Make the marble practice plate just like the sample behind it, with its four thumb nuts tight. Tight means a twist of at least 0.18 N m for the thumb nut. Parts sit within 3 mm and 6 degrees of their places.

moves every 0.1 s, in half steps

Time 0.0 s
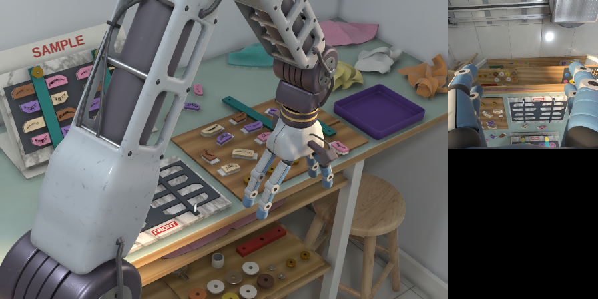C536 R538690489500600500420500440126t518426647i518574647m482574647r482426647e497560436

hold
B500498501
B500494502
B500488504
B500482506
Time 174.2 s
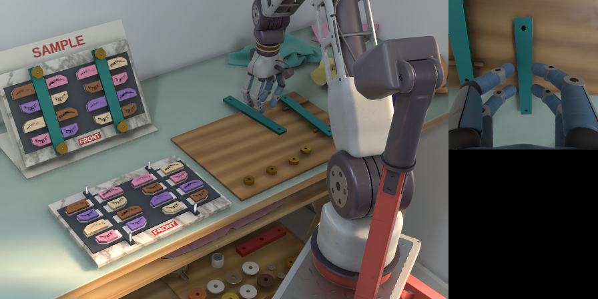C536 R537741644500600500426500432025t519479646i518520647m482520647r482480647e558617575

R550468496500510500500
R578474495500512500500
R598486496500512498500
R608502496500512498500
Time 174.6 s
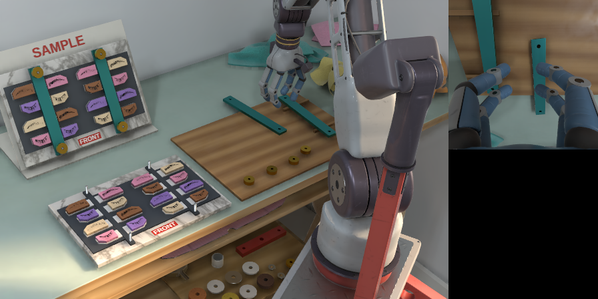C536 R552736643500600500421500438036t519474646i518526647m482526647r482474647e565613571

R602518496500512500500
R582524497500510500500
R558522498500508498500
R530512499
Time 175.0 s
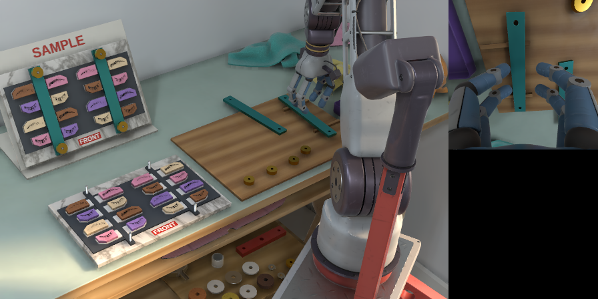C536 R569740642500600500417500444036t519474646i518526647m482526647r482474647e573613573

hold
hold
hold
R500522502
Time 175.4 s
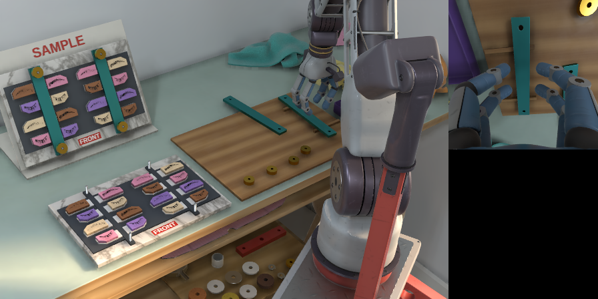C536 R570741642501600500417501445036t519474646i518526647m482526647r482474647e574613573

R500542504
R502550504498500502500
R502538502t500501500i500498500m500498500r500502500
R502526502t500505500i500494500m500495500r500505500
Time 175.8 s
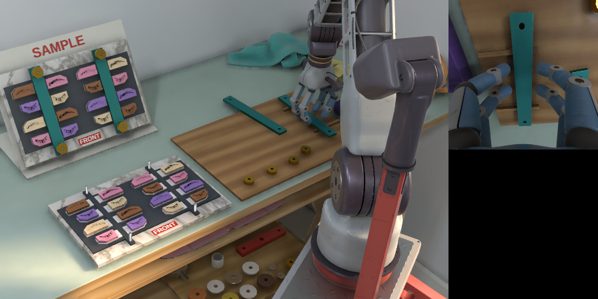C536 R570749643500600500417500444035t519475646i518526647m482526647r482474647e574617578

R500516500m500495500r500505500
Rt500505500i500494500m500495500r500505500
Ri500495499m500495499r500505499
Rt500513495i500480492m500480492r500519492
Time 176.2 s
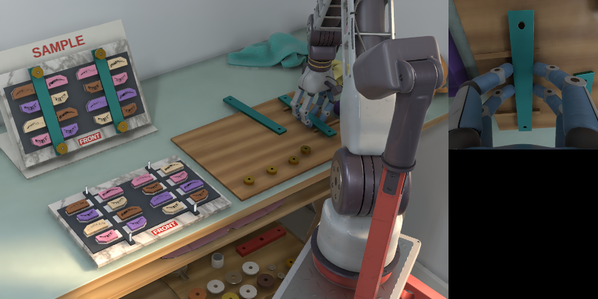C536 R570751643500600500417500444025t519480647i518520647m482521647r482480647e574618579

Rt500523489i500466482m500467483r500533483
Rt500525487i500464480m500465481r500535481
R498490498t500523489i500466482m500467483r500533483
R498472496t500524488i500465480m500465481r500535481
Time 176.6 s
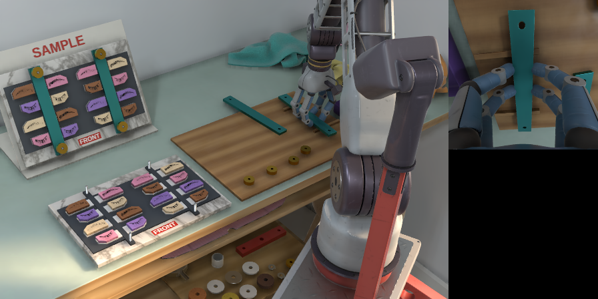C536 R570750642500600500417500445021t519481645i518519646m482519646r482481646e574618579

R492452488502498500500t499525487i500463479m500464480r500536480
R479436479
R456438460
R432452437t500526487i500462478m500463479r500537479
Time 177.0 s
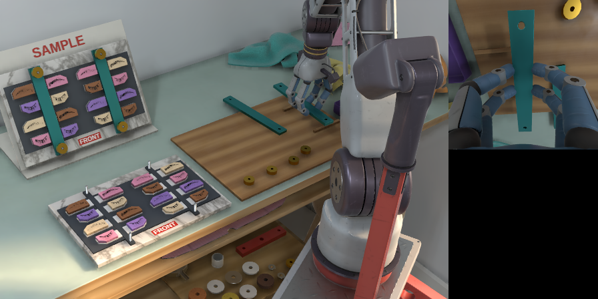C536 R564739637500600501417500444021t518482645i518519646m482519646r482482645e572611570

R413472417498498500500
R405482412m500462479
R405490412
R404492408500498500500
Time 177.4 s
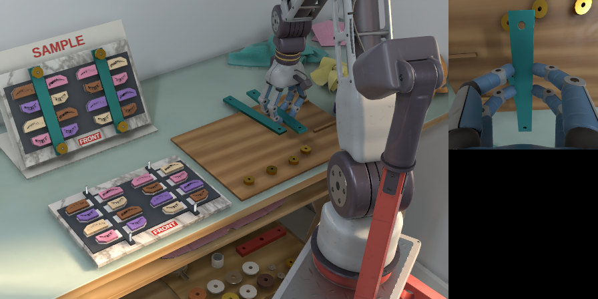C536 R545735619500600500418501443021t518482645i518519646m482519646r482482645e564604558

R404494406
R402494408
R402496410
R402496410498498502500
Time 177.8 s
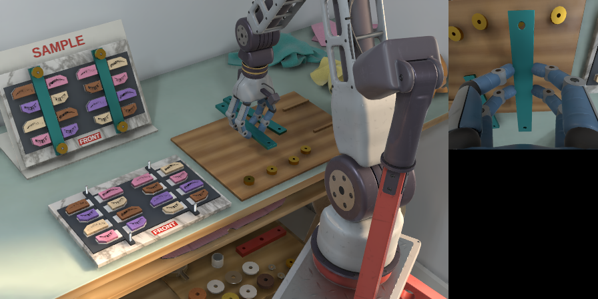C536 R525734600501600501418501442021t518482645i518519646m482519646r482482645e556601547

R404496410
R404496410
R404498410
R402500410500498502500
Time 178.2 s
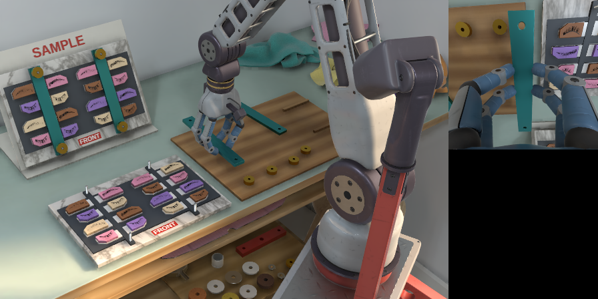C536 R506734582501600501419501442021t518482645i518519646m482519646r482482645e549599538

R400502410
R400504410498498500500
R400506410498498500500
R400508410
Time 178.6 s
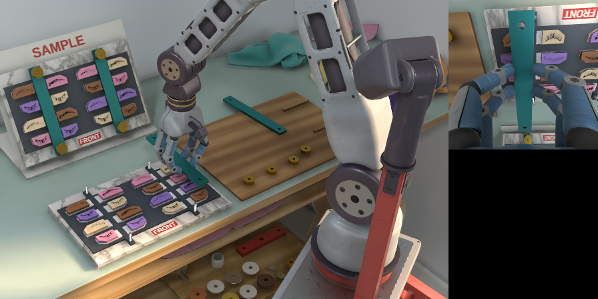C536 R486735564501600501420501441021t518482645i518519646m482519646r482482645e540600532

R398510410
R397514412498498502500
R397516412
R402520410
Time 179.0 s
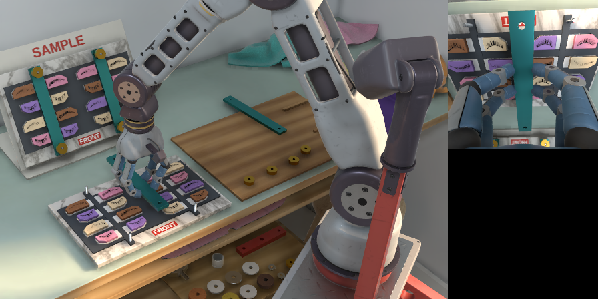C536 R466737546501600500420501440021t518482645i518519646m482519646r482482645e528605526

R415524419500498502500
R434528441
R459522468
R481512487
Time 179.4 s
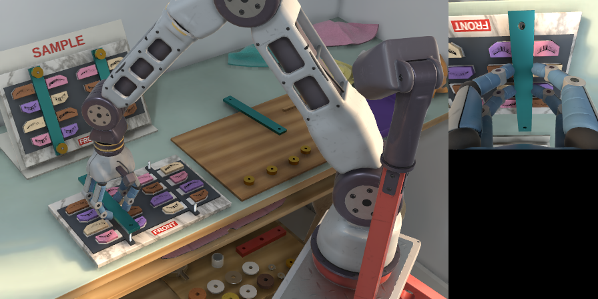C536 R454742535501600501421501439021t518482645i518519646m482519646r482482645e517610521

hold
hold
hold
R500502502
R500508502
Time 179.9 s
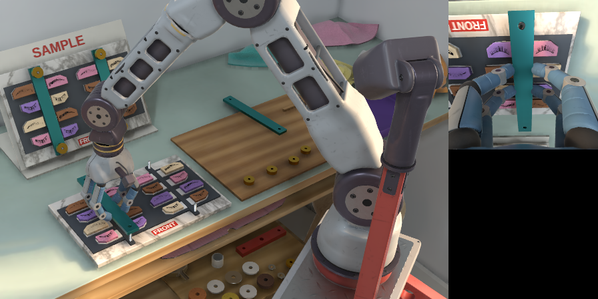C536 R454743535500600500421500439021t518482645i518519646m482519646r482482645e517611521

R500510500
R500508500
R500506500
R500506500
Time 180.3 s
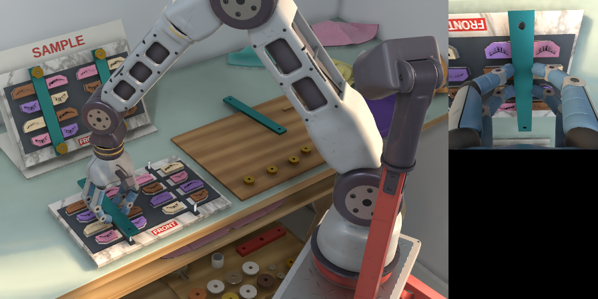C536 R454745536500600500421500439021t518482645i518519646m482519646r482482645e516611521

R500506500
R500506498
hold
hold
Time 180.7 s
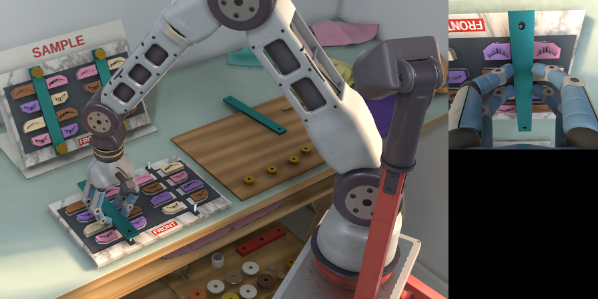C536 R454746535500600500421500439021t518482645i518519646m482519646r482482645e515612521

R500500500
Ri499462479r499536480
hold
R500502500
R500508502
R498512502i499462479m499463480r499536480
R498512500
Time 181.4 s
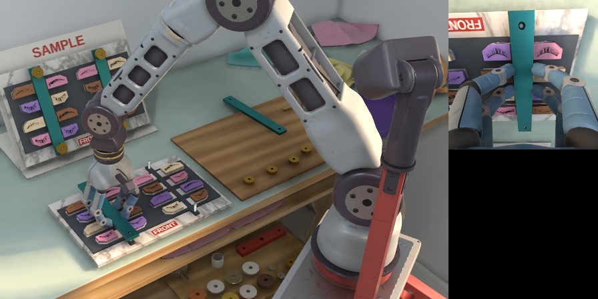C536 R454747536500600500421500439021t518482645i518519646m482519646r482482645e514613522

R500510498t500514495i499479492m499480492r499520492
Rt500501500i500499500m500499500r500501500
R500504498t500499500i500501500m500501500r500499500
hold
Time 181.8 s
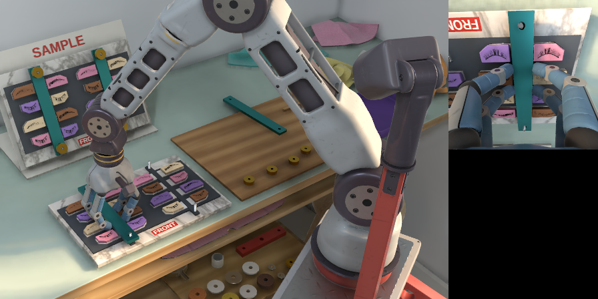C536 R454749535500600500421500439025t518480646i518521646m482521646r482479646e513613522

R500496500t500500499
R500488502i500501500m500501500r500500499
R500478502t500498500i500503500m500503500r500498500
R498470500t500498500r500498500
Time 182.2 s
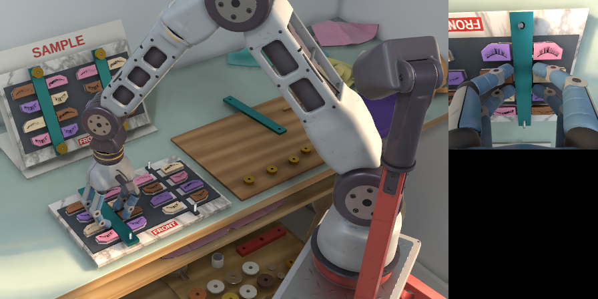C536 R454747535500600500421500439026t518479645i518521646m482521646r482479646e514612521

R498472500i500503500r500497500
Rt500498500m500502500r500498500
R500496500t500498501r500498501
hold
Ri500501500
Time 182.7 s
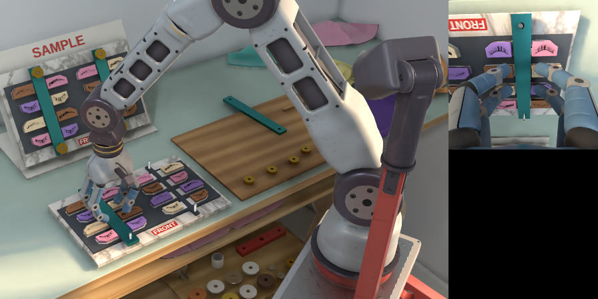C536 R453743535500600500421500439033t518475646i518525646m482525646r482475647e516611521

R500498500498504500500t500499500m500501500r500499500
R502486504498516500500
R507472514500532500500i500501500
R519468537500552500500
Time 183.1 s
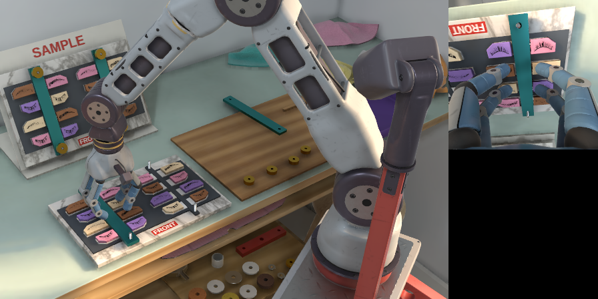C536 R454740536500600500415500448035t518474646i518526646m482526646r482474647e518610521

R534476563500570498500
R548488592500578498500
R556498610500578500500
R563500622500578500500
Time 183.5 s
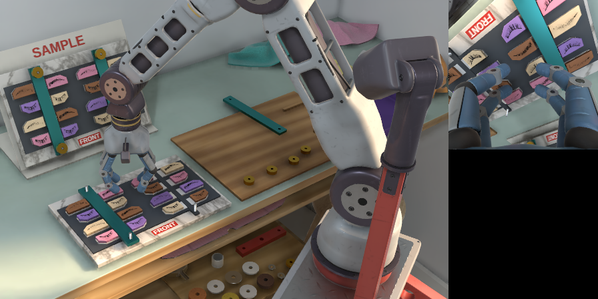C536 R463737553500600499400500496036t518474646i518526646m482526646r482474647e524607529

R563496622502578500500
R565494624502578498500
R567496626502578498500
R567498626500578500500
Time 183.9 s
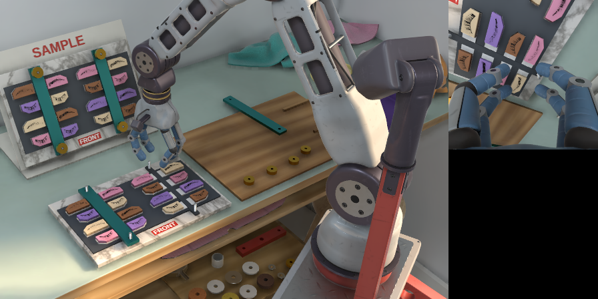C536 R476736578500600499413501549036t518474646i518526646m482526646r482474647e531607540

R565498624502578500500
R565502624502578498500
R565506626502578498500
R565508630500578500500
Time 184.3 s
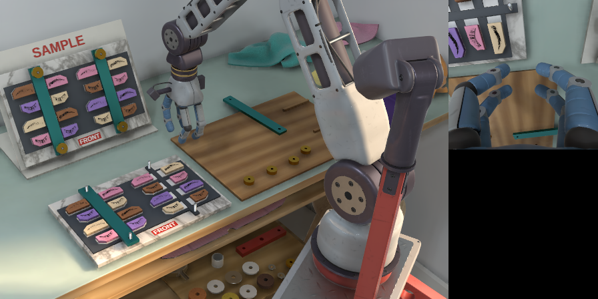C536 R490737603500600499452501588036t518474646i518526646m482526646r482474647e536610552

R565504630502578500500
R565504626502578498500
R567502620502578498500
R563502618502578500500
